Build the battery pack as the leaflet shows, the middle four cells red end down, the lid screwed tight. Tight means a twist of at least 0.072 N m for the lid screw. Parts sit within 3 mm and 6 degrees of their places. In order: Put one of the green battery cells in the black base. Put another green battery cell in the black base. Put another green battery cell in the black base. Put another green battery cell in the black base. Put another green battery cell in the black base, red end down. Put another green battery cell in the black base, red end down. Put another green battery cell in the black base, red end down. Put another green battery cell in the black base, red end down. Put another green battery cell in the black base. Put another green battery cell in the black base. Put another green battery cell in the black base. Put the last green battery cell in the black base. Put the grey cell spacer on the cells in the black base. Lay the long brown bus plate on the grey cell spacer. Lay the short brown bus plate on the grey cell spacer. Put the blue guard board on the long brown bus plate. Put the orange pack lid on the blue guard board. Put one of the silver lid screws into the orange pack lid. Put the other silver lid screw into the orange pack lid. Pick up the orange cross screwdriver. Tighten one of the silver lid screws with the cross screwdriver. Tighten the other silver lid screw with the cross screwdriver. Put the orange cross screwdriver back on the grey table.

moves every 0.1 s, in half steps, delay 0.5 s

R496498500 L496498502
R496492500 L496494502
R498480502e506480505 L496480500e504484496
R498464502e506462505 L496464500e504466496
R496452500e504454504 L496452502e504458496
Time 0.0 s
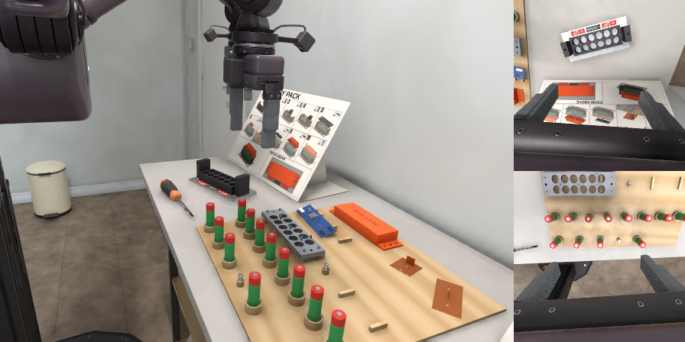C520 R498532387500600500546500411110e448445333 L487529489500600500455500589110e419450519

R496446500e502454504 L496448502e503456494
R496450502e504456504 L496452500e503458494
R496456502e504456504 L496458500e504462496
R496462500e506458505 L498462502e504464496
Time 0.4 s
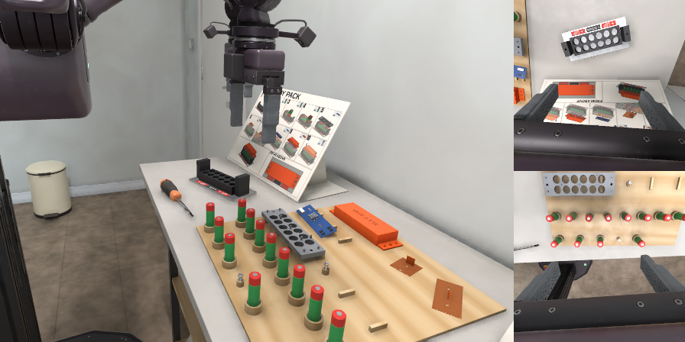C520 R498529387500600500546500411110e448443333 L487526489500600500455500589110e419448519

R498472500e510462503 L498472502e506466499
R498486502 L496486500
hold
L496500502
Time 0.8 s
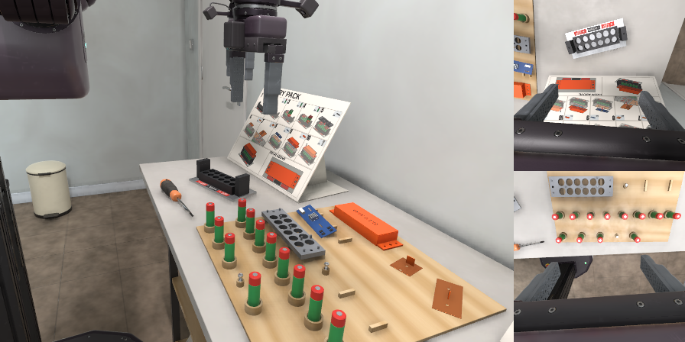C520 R498518387500600500546500411110e448433333 L487516489500600500455500589110e419438519

R496496500
hold
hold
B500496500
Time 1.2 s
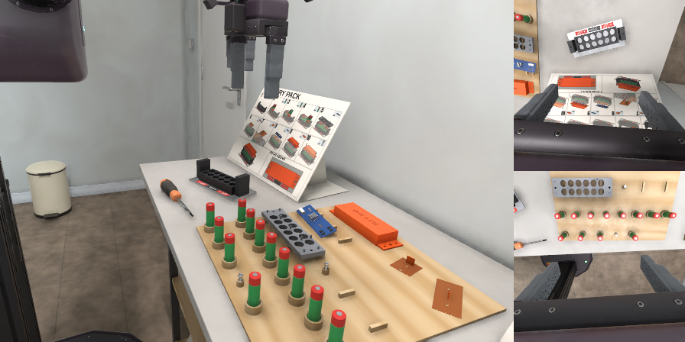C520 R498514387500600500546500411110e448426333 L487511489500600500455500589110e419431519

B499489501
B497481502
B496473503
B496466503
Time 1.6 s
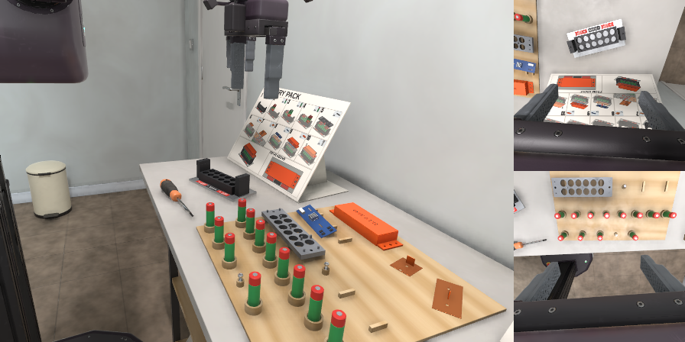C520 R498514387500600500546500411110e448426332 L487511489500600500455500589110e419431519

B496460503
B495455504
B494451505
B494448505
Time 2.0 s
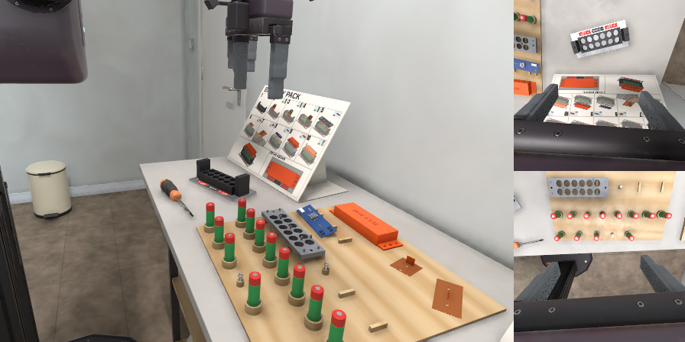C520 R500514383500600500546500411110e450426329 L489511485500600500454500589110e420431515

B494446505
B494445505
B493444505
B494445505
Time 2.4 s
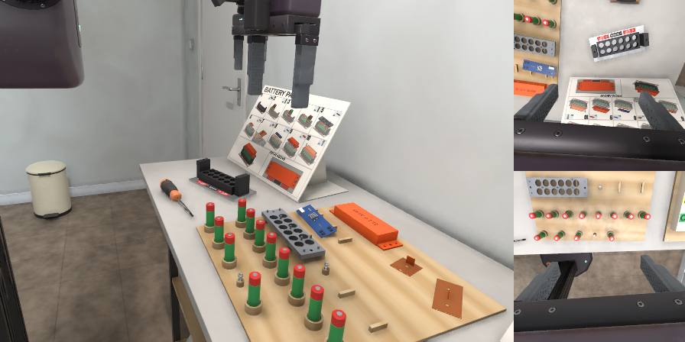C520 R507514366500600500547500412110e457427313 L495511468500600500453500588110e425431499

B494448505
B494452505
B495456504
B496461504
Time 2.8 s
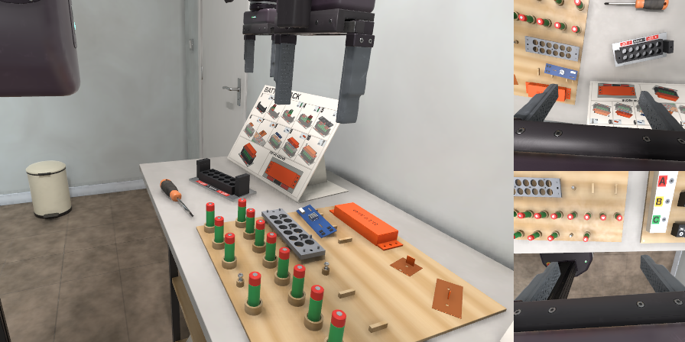C520 R516514345500600500548500412110e467426292 L503511447500600500452500588110e433431477

B496467503
B497474502
B498482502
B498489501
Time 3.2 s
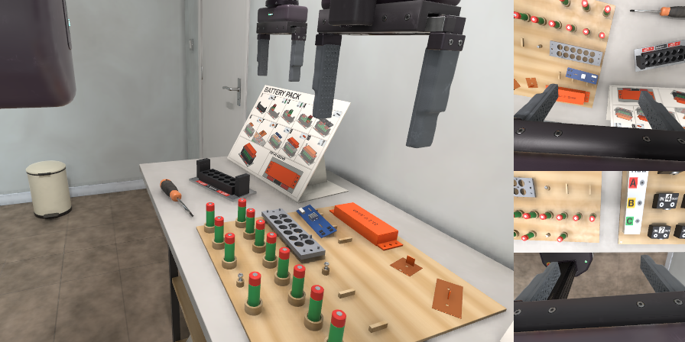C520 R526514326500600500550500413110e477426272 L511511427500600500451500587110e440431457

hold
hold
L496498502
hold
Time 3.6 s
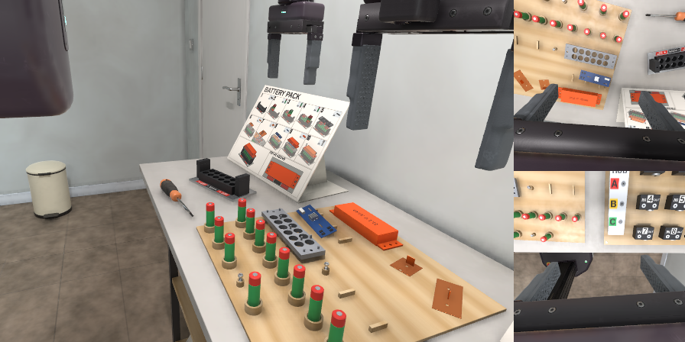C520 R531514314500600500550500414110e484426259 L515511415500600500450500587110e445431443

hold
hold
hold
hold
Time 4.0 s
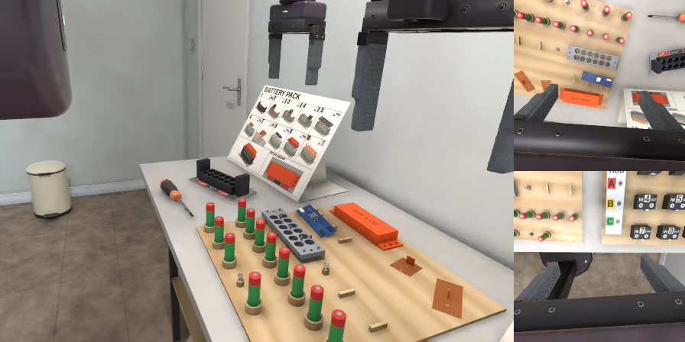C520 R532514313500600500551500414110e485426256 L515511415500600500450500586110e445431441

hold
R496498502 L494506503500512500460e501494494
L492516501500528500460e497488492
L488526501500546500460e496492496
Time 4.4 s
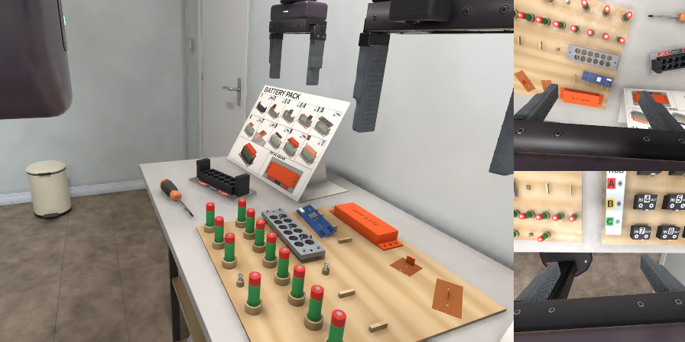C520 R532514313500600500550500414110e485426256 L516511414500600500450500586110e446431440

L483532504500560500500e496500504
L483536506500566500460
L483538506500568500460
L483538506498568500466
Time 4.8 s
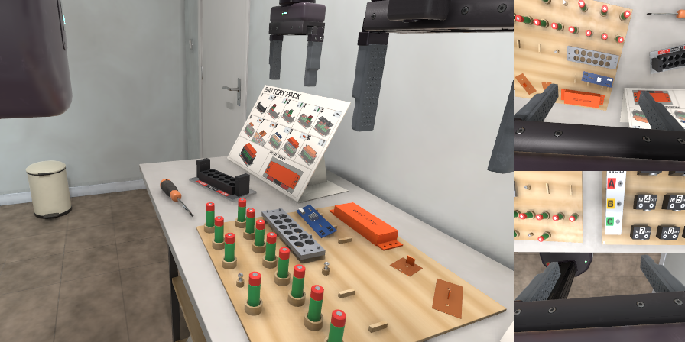C520 R532514313500600500551500414110e485426256 L515512415500600500456500590110e446431440

L481538506498568500500
L481538504500568498500
L483538504500570498500
L483538504500570500500
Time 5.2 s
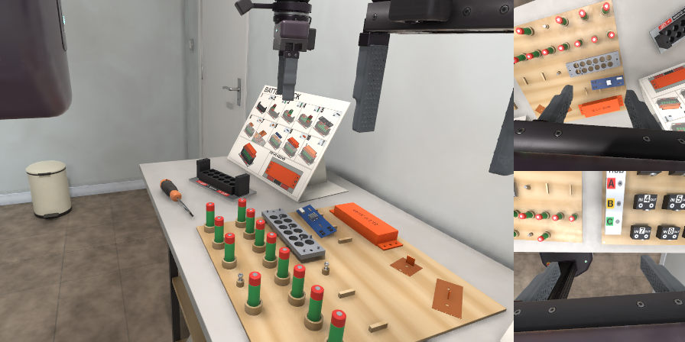C520 R532514313500600500551500414110e485426256 L513520415499600501500499600063e444430441

L483538504500568500500e505500494
L483538506500568500500e506508501
L483538506500570500500e507524515
L483540506500570498500e506526517
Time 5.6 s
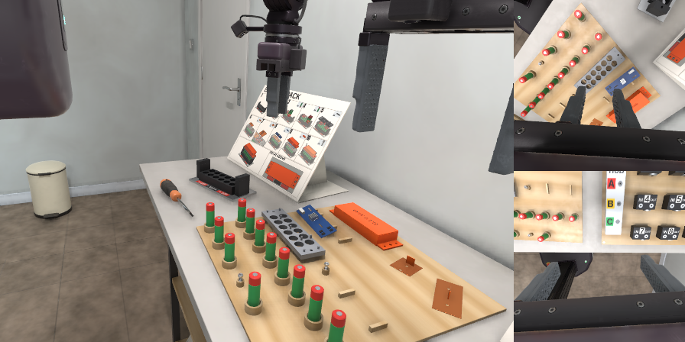C520 R532514313500600500551500414110e485426256 L510529416500600500550500586036e443431443

L481540506500570498500e507526515
L481538504500568500500e506532519
L483536504500568500500e506532517
L483538504500570500500e506532517
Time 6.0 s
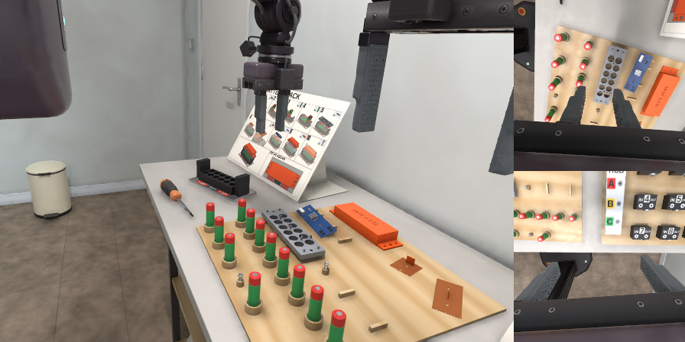C520 R532514313500600500551500414110e485426256 L507537417499600500587500549036e444431443

L483540504500570500500e507528513
L483538504500570500500e505530513
L483538506500568500500e502534516
L483538506500568498500e503534514
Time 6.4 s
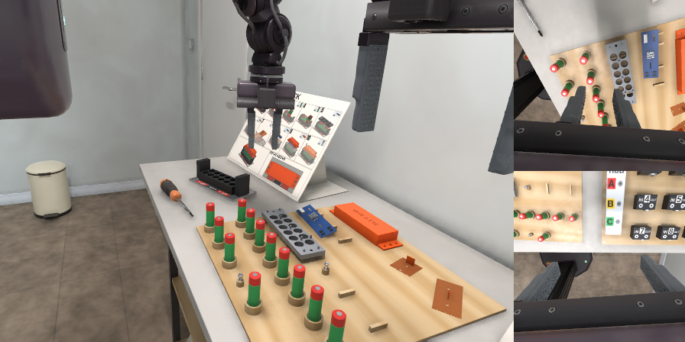C520 R532514313500600500551500414110e485426256 L504546418500600500600500497036e445437447

L483538506500570498500e503532512
L483538504500570500500e503538514
L483538504500568500500e503536512
L483538504500566500500
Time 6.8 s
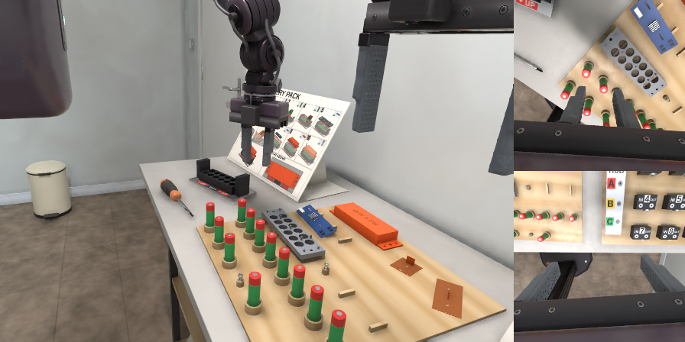C520 R532514313500600500551500414110e485427256 L501555419500600500585500447036e446444451

L485534505500564500500e504518502
L488526503500550500500e499524508
L492518503498532500500e502516502
L494508501500516500500e502506500
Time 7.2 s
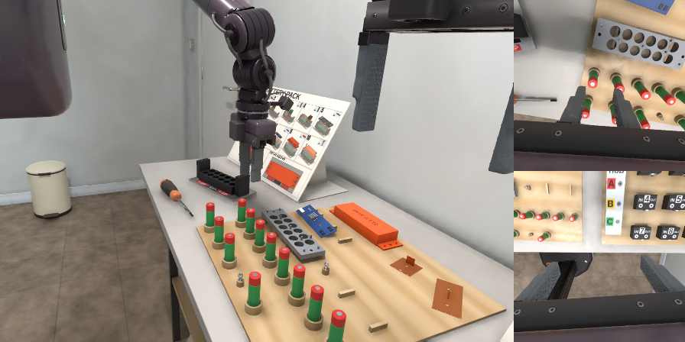C520 R532514313500600500551500414110e485426256 L498564420500600500546500411036e446451454

Le502504500
hold
hold
hold
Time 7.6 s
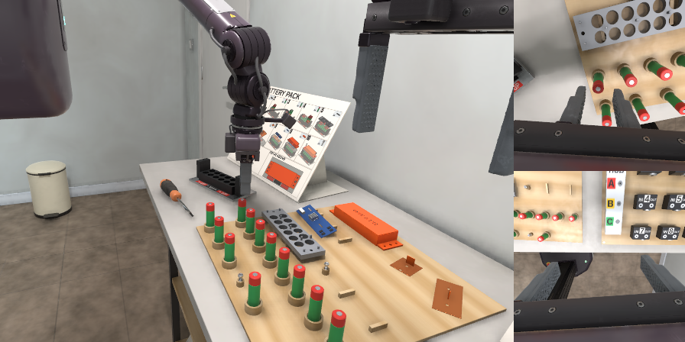C520 R532514313500600500551500414110e485427256 L495571421500600500506500400036e446456456

hold
L496498502
L494498501
hold
hold
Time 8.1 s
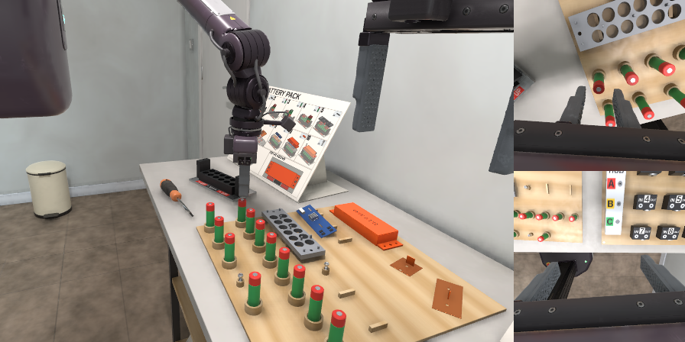C520 R532514313500600500551500414110e485426256 L495572421500600500501500400036e446457456

hold
L500514502
L500532502
L500538500
L500534500e501538506
L500520502
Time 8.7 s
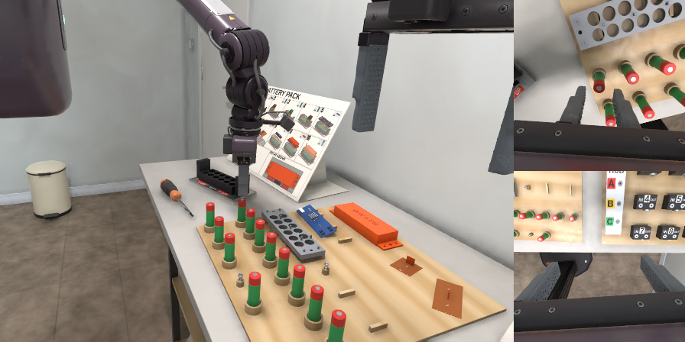C520 R532514313500600500551500414110e485426256 L495572421500600500501500400036e446457456

hold
hold
L496498500500500498464
hold
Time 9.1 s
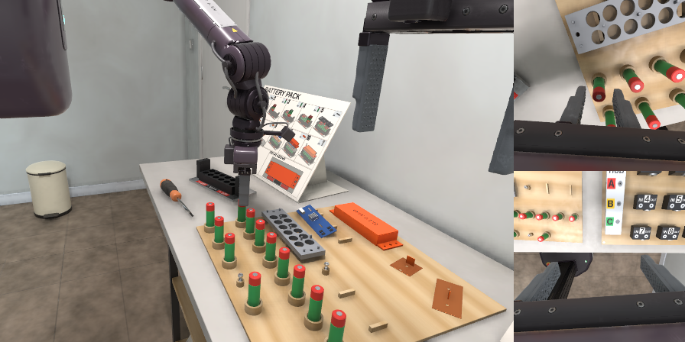C520 R532514313500600500551500414110e485426256 L495578421500600500501500400036e448461455

hold
hold
hold
hold
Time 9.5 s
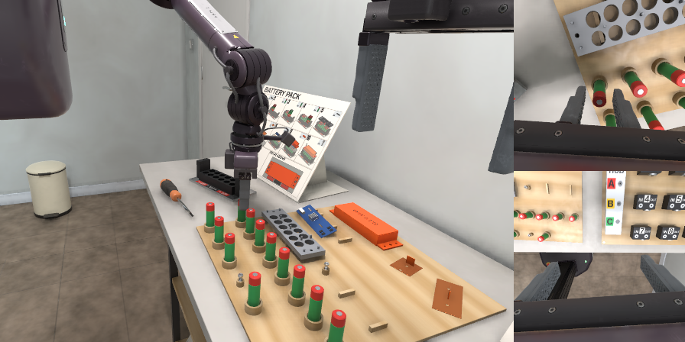C520 R532514313500600500551500414110e485427256 L496580422500600500501500400036e448464456

hold
hold
L498476502
L496450502
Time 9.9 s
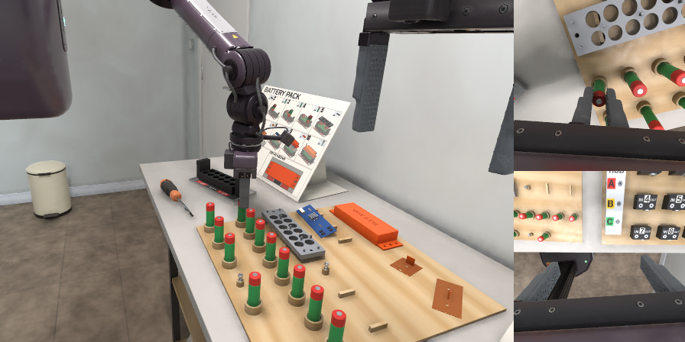C520 R532514313500600500551500414110e485427256 L495580422500600500501500400017e447464456

L496420502
L493400507498500500500
L478410538
L462438574
L450470599e426476539
L446492609e421500542
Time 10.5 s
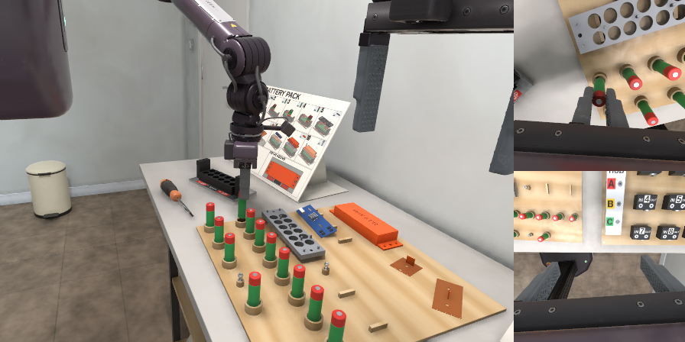C520 R532514313500600500551500414110e485427256 L495573422500600500501500400017e446461457

L446500609e419528544
L444500611e415534540
L444500611
L444500611
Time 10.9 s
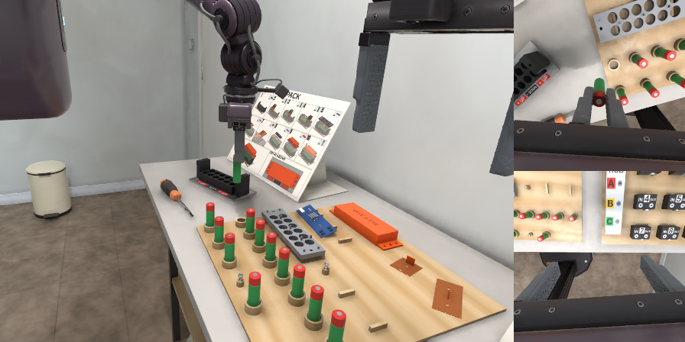C520 R532514313500600500551500414110e485427256 L490556433501600500501500400017e434451463

L447498607e438520514
L447502603e447524511
L455516586
L469530563
